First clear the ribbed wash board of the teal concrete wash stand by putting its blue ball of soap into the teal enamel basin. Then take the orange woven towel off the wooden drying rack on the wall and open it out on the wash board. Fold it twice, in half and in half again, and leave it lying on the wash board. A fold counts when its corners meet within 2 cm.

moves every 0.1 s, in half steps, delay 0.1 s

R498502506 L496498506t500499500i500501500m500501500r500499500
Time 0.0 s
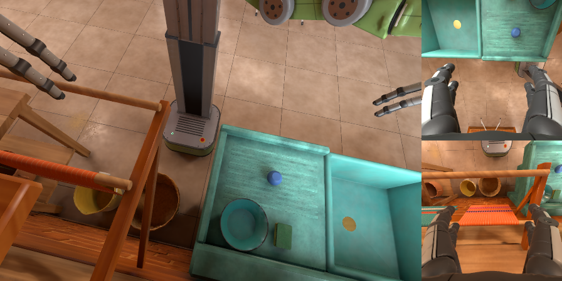C566 R426566307500600500598500479126t518426647i518574647m482574647r482426647e426530380 L636606321500600500402500521126t518574647i518426647m482426647r482574647e582565372

R486510476490496506500t500506500i500494500m500494500r500506500 L492500504500506500500t500494500i500506500m500506500r500494500
R466520430474492516500t500512500i500489500m500489500r500511500e500566460 L486506502500514500500t500488500i500512500m500512500r500488500e496518496
R463526422468492516500t500511500i500489500m500489500r500511500e502548468 L480512498500524500500t500489500i500511500m500511500r500489500e492526494
R480522448472496510500t500509499i500490499m500490499r500510499 L474516494500532500500t500491500i500511500m500511500r500489500
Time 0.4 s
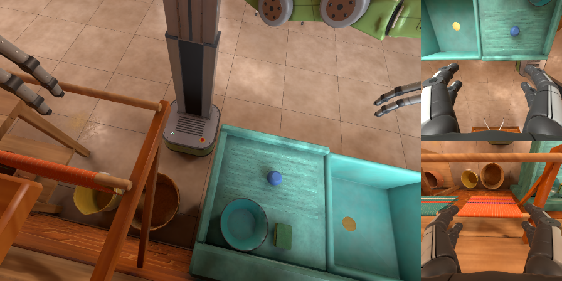C566 R422568298493599490598505482113t518435647i518565647m482565647r482435647e426536376 L635607321500600500404500528113t518565647i518435647m482435647r482565647e582567372

R494512478478500504500t500506500i500489500m500489500r500511500 L470518496500536500500t500494500i500504500m500504500r500496500
R500512498476502502500t500505500i500489500m500489500r500511500 L472516500500536500500t500495500i500504500m500504500r500496500
R500520510474502502500t500505500i500488500m500488500r500512500 L474516500500534500500t500496500i500504500m500504500r500496500
R502524514472500502500t500507500i500489500m500489500r500511500 L476514498500532500500t500499501i500511501m500511501r500489501
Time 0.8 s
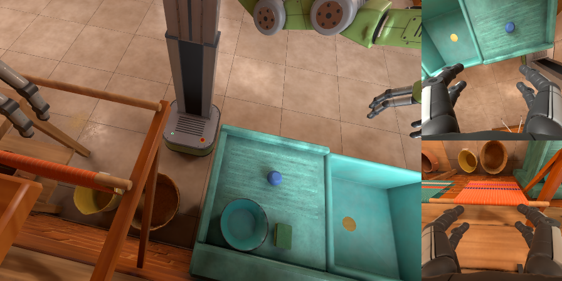C566 R420572292490596473598505481092t518444647i518552647m482552647r482448647e427545377 L630611319500600500414500551097t518556647i518443647m482443647r482557647e578571372

R502524514472500500500t500508500i500489500m500489500r500511500 L476514498500530500500t500503500i500501500m500501500r500499500
R502526528470498502500t500508500i500488500m500488500r500512500 L472518496500536500500t500499500i500501500m500501500r500499500
R500526548468496506500t500509500i500490500m500490500r500510500 L468522494500542502500t500486500i500519499m500519499r500481499
R496524558470490512500t500509500i500495500m500495500r500505500 L464524494500548502500t500498499i500499499m500499499r500501499
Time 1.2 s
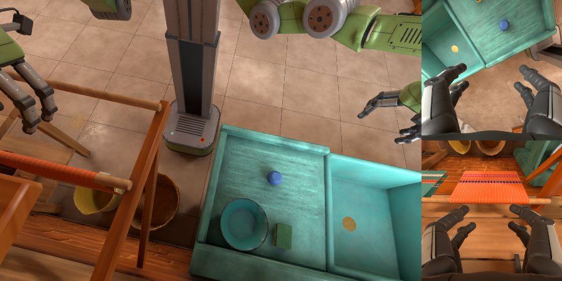C566 R421577295489588453598503481068t518454647i518538647m482538647r482462647e427567384 L625615317500600500430500571091t518555647i518448647m482448647r482552647e575574372

R488518558476478522500t500509500i500497500m500497500r500503500 L462524494500554500500t500502499
R480514552482468534500t500501499i500496499m500496499r500504499 L458528492500558500500
R476512544486464542500t500511498i500481496m500481496r500519496 L456530490500560500500
R476510540488462546500t500504500i500499500m500499500r500501500 L456532488500560500500r500502500
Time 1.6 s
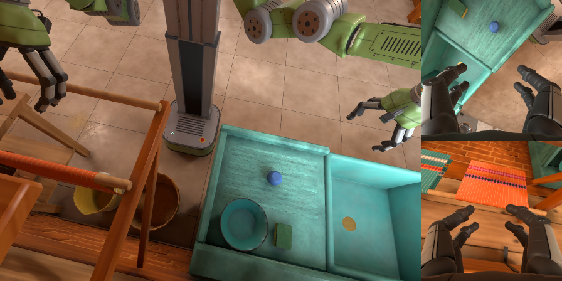C566 R419580306484575436598519497054t518462646i518532646m482532646r482468646e428588397 L617621315500600500462500593090t518554647i518447646m482447646r482553646e570578373

R476506540490462548500t500501501i500503501m500503501r500497501e500544510 L456532488500560500500e482558490
R476502544490464550500t500499501i500509502m500509502r500491502 L458532488500560500500
R478498552488466552500e500542514 L458532488500562500500e480544492
R480494558488468552500 L458530490500562502500
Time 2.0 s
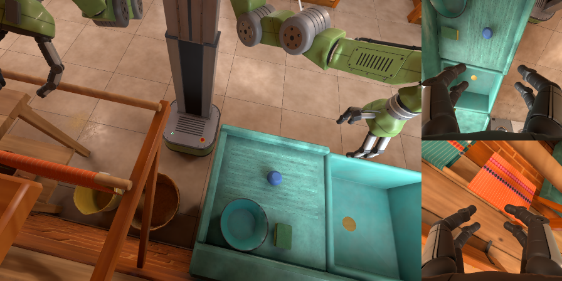C566 R414580314478563425583552519049t518466647i518532647m482532647r482468647e427602404 L609628312500600500506500600091t518554646i518446646m482446646r482554646e566588372

R480486562486470552500t500501500 L458528490500560502500
R480482566488474554500e498534526 L458528490500560500500e478528496
R480476568488478554500 L456532490500560500500
R474478566488484548500 L456530490500560500500
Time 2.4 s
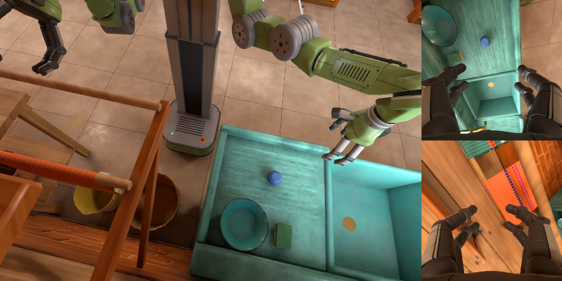C566 R411576327474547416553580528050t518467647i518533647m482533647r482467647e427615413 L600635309500600500548500588091t518554646i518446646m482446646r482554646e561593371

R456488564490494534500 L458530488500560500500
R434500562492506516500 L460530490500560500500
R414514561492520498500 L460528490498556500500
R402524561492530486500 L464524492498548500500
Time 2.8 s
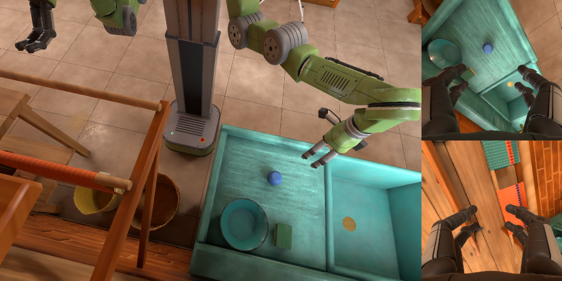C566 R401574340467534412535591522050t518467647i518533647m482533647r482467647e425624422 L592641307500600501581500559091t518554646i518446646m482446646r482554646e556598371

R400530567492534480500 L472518494500536500500
R403530573490534478500 L484510498500524500500
R409528579490536478500 L492502500
R415528585488536478500
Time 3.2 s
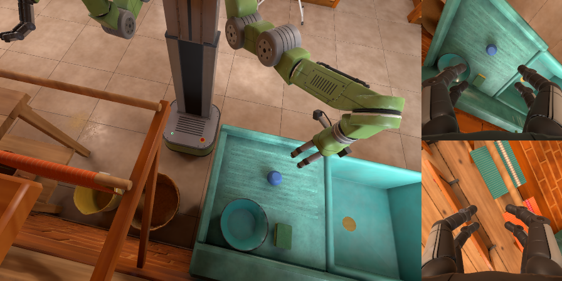C566 R381580354452533419550586506050t518467647i518533647m482533647r482467647e420631428 L587645305500600500592500538091t518554646i518446646m482446646r482554646e553600372

R425526587488536480500
R437524578490532482500e468536490 Le504508494
R452518560492524486500
R468512536494516490500
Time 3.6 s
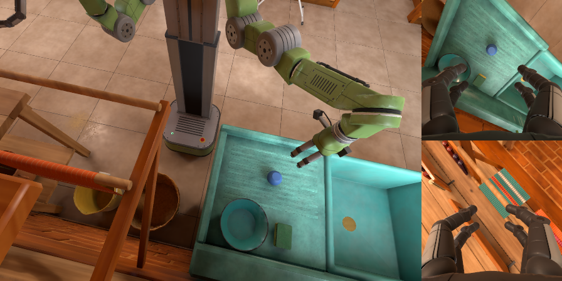C566 R367584371439533428560579486050t518467647i518533647m482533647r482467647e416637432 L588645305500600500592500539091t518554646i518446646m482446646r482554646e553601372

R482508518
hold
hold
hold
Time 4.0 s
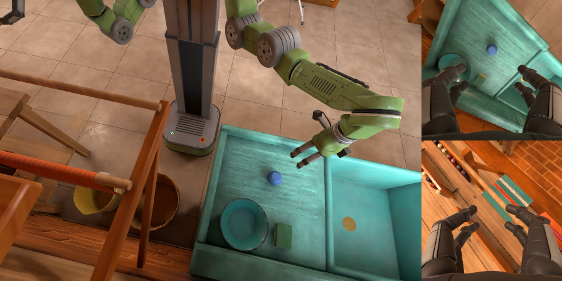C566 R364586374437534430561577482050t518467647i518533647m482533647r482467647e414639432 L587645305500600500592500539091t518554646i518446646m482446646r482554646e553601372

hold
hold
R494500504 L496496504
L496496506
hold
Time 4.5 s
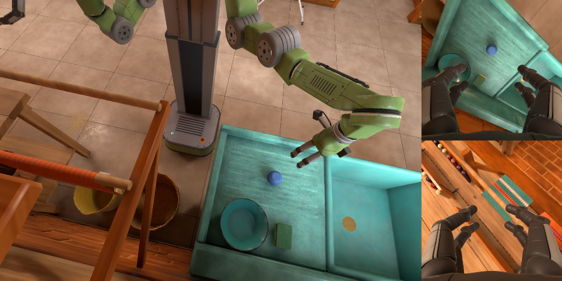C566 R364586374437534430561577482050t518467647i518533647m482533647r482467647e414639432 L587645305500600500592500539091t518554646i518446646m482446646r482554646e553601372

hold
hold
hold
R498504502 L500502502
R498512502 L498510502e502512496
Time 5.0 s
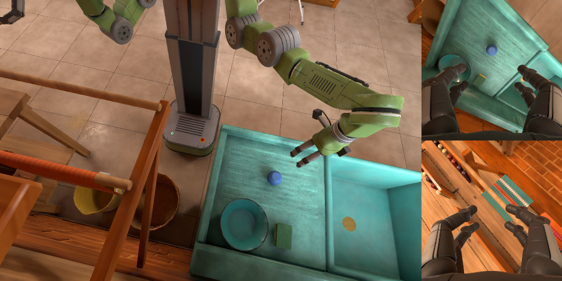C566 R364586374437534430561577482050t518467647i518533647m482533647r482467647e414639432 L587645305500600500592500539091t518554646i518446646m482446646r482554646e553601372

R498520504e500522500 L498520504e502526496
R498530504e500530498 L498528504e500536498
R498538504e500540498 L498536502500500500500e502540498
R498546502e500548498 L498544502e500546498
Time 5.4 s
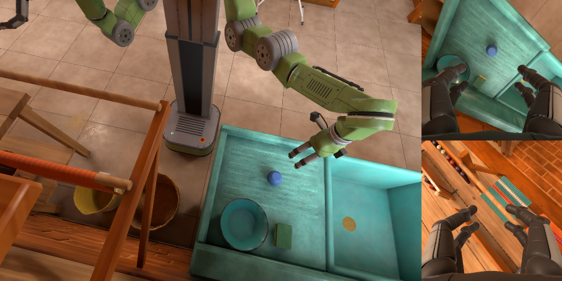C566 R364590374437534430561577482050t518467647i518533647m482533647r482467647e414643432 L587649305500600500592500538091t518554646i518446646m482446646r482554646e553606372

R498554502e502554500 L498554502e500554498
R498562504e504560504 L500560504e500558500
R498556504e502556502 L498554504e500554500
R498548504e502550500 L498546504e500548500
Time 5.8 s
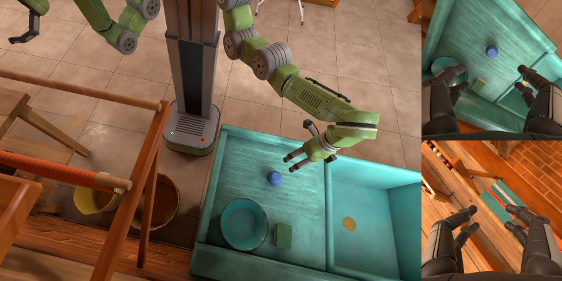C566 R364601374437534430561577482050t518467647i518533647m482533647r482467647e415654433 L587661305500600500592500539091t518554646i518446646m482446646r482554646e553617372

R498546504e500546500 L498542502e500546498
R498546504e500546500 L498544502e500546498
R498542502e500542498 L498540502e500544498
R498540502e500540498 L498538502e500540498
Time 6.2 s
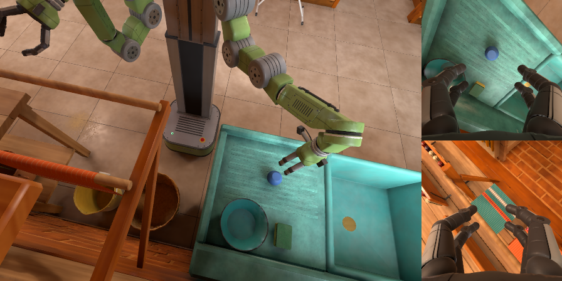C566 R364612374437534430561577482050t518467647i518533647m482533647r482467647e415664433 L587671305500600500592500539091t518554646i518446646m482446646r482554646e553627372

R498538502e500540498 L500536502e500540498
R498538504e500540498 L500536502e500538498
R498538504e500540498 L500536504e500538500
R498538504e500540498 L498536504e500538500
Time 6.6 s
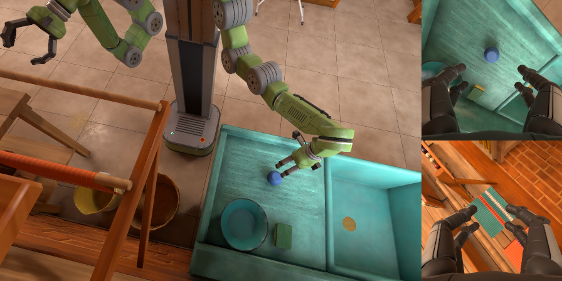C566 R364620374437534430561577482050t518467647i518533647m482533647r482467647e415673433 L587679305500600500592500539091t518554646i518446646m482446646r482554646e553635372

R498542502e500540500 L498538502e500542498
R498544502e502544500 L498542502e500544498
R498544502e500544500 L498542502e500544498
R500540504e500542498 L498540502e500542500
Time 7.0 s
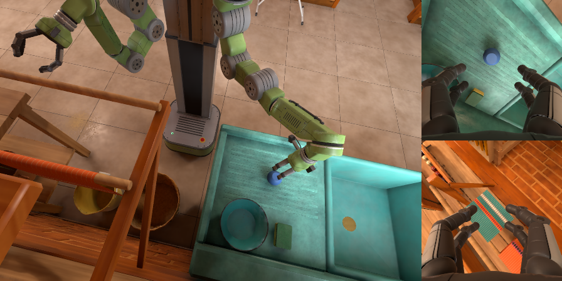C566 R363629374437534430561577482050t518467647i518533647m482533647r482467647e415681433 L587687305500600500592500539091t518554646i518446646m482446646r482554646e553644372

R498540504e500540498 L498538502e500540498
R498540504e500540500 L498538504e500540500
R498540502e500540500 L500538504e500540500
R498538502e500538498 L500536502e500538498
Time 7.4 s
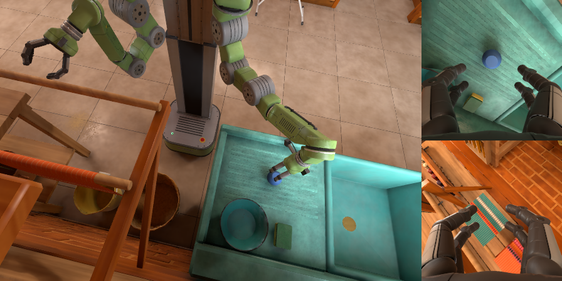C566 R364637374437534430561577482050t518467647i518533647m482533647r482467647e415690433 L587696305500600500592500539091t518554646i518446646m482446646r482554646e553652372

R498536502e500536498 L498534502e500536498
R498536504e500536498 L498534502e500536498
R498532504e498534496 L498530502e500534498
R498524504e496528494 L500522502e502528496
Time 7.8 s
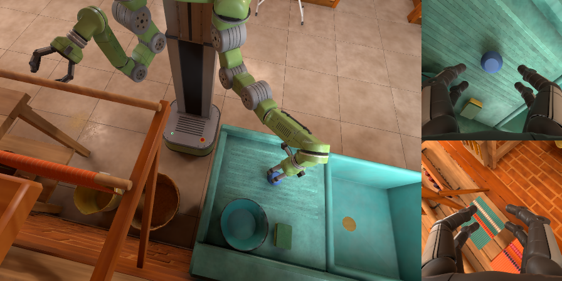C566 R363645374437534430561577482050t518467647i518533647m482533647r482467647e415698433 L587704305500600500592500539091t518554646i518446646m482446646r482554646e553660372

R500514502e496516494 L498512502e502518498
Re500506498
Re500502498 Le500502498
L500498504
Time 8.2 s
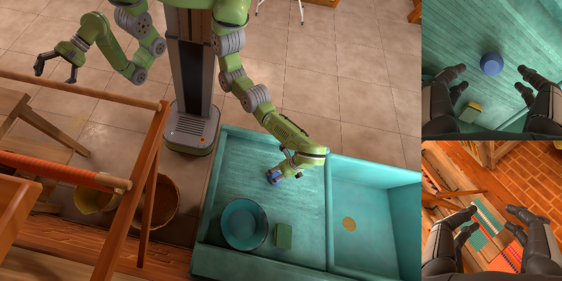C566 R364648374437534430561577482050t518467647i518533647m482533647r482467647e414702432 L587707305500600500592500539091t518554646i518446646m482446646r482554646e553664372

hold
hold
L498512500500498500500
L498528500500494500500
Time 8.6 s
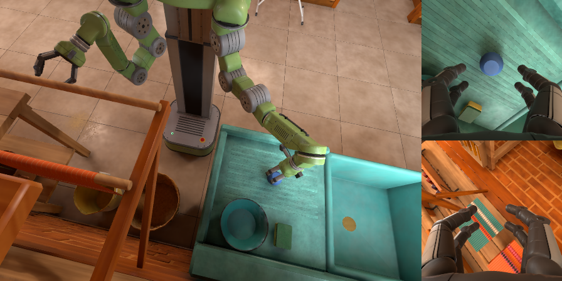C566 R364648374437534430561577482050t518467647i518533647m482533647r482467647e414702432 L587707306500600500592500539091t518554646i518446646m482446646r482554646e553664372

L500550500500492500500
L500566500498490500500
L500570500498492500500
L500562500500494500500
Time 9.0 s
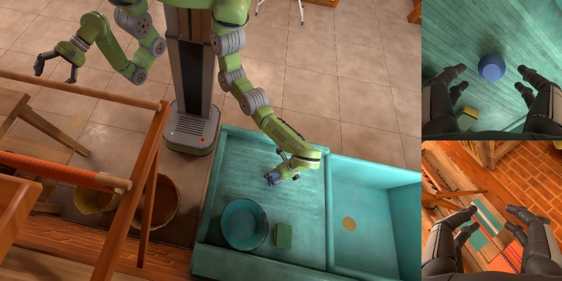C566 R364648374437534430561577482050t518467647i518533647m482533647r482467647e414702432 L587717305500600500590500543091t518554646i518446646m482446646r482554646e553671372

L498546502
L498528502498498498500
L498510502
hold
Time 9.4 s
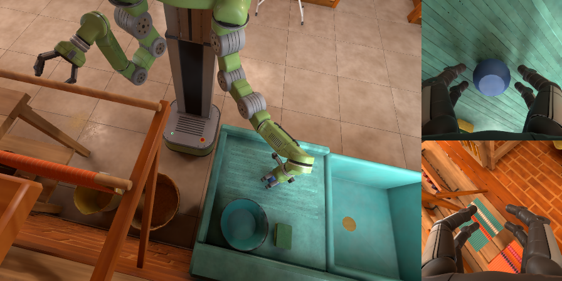C566 R364648374437534430561577482050t518467647i518533647m482533647r482467647e414702432 L587727305500600500589500546091t518554646i518446646m482446646r482554646e552678372

hold
Lt500493500i500507500m500507500r500494500
Lt500488500i500512500m500512500r500488500
Lt500489500i500513500m500513500r500488500
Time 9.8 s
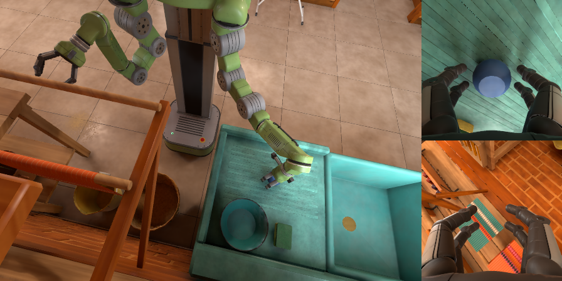C566 R364648374437534430561577482050t518467647i518533647m482533647r482467647e414702432 L587728305500600500589500546084t518550647i518450646m482450646r482551646e552679372

Lt500493500i500513500m500513500r500488500
Li500511500m500511500r500488500
Lt500497500i500505500m500505500r500495500
Lt500496500i500505500m500504500r500495500
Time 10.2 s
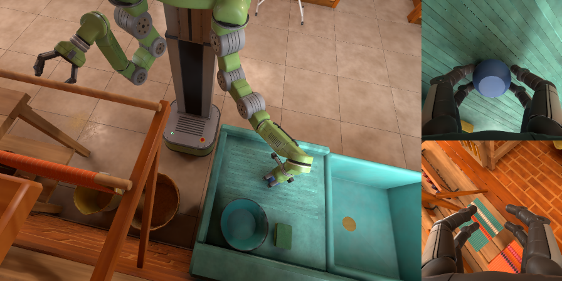C566 R364648374437534430561577482050t518467647i518533647m482533647r482467647e414702432 L587728305500600500589500546060t518540647i518464646m482465646r482536647e552679372

Lt500495500i500499500m500503500r500500501
Lt500495500r500500501
Lt500497499i500506499m500505499r500494499
Lt500491498i500516497m500515497r500484496
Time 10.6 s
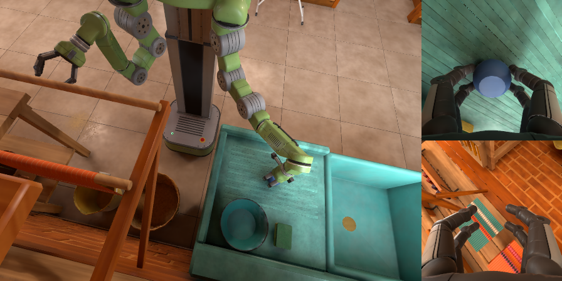C566 R364648374437534430561577482050t518467647i518533647m482533647r482467647e414702432 L587728305500600500589500546056t518537647i518464646m482466646r482535647e552679372

Lt500484496i500525494m500525493r500476493
Lt500482496i500526493m500526493r500475493
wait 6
L498480500
L496462498
